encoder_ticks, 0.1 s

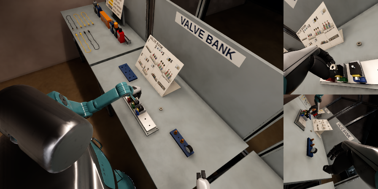R joints 7 28 8 111 71 -63 -60, 481 -260 172, 50 18 -85, 45 78 44, 30, tips 15 24 125, 24 69 125, 6 69 125. L joints 14 23 -6 117 1 -95 40, 459 331 121, 0 0 -100, -86 -51 0, 18, tips 15 -29 124, 23 -62 125, 6 -62 125. Torso joints 409. Base. Camera 182 -229 977, 30 53 -79, 87 -49 0
2126,2370,2142,3312,2857,1332,1370,30,15,24,125,24,69,125,6,69,125,2204,2312,1977,3377,2064,971,2504,18,15,-29,124,23,-62,125,6,-62,125,409,0,0,2048

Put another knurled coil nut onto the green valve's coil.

2126,2370,2142,3312,2856,1332,1370,30,15,24,124,24,69,126,6,69,125,2205,2315,1976,3371,2067,974,2499,3,15,-39,121,23,-58,125,6,-56,123,409,0,0,2048
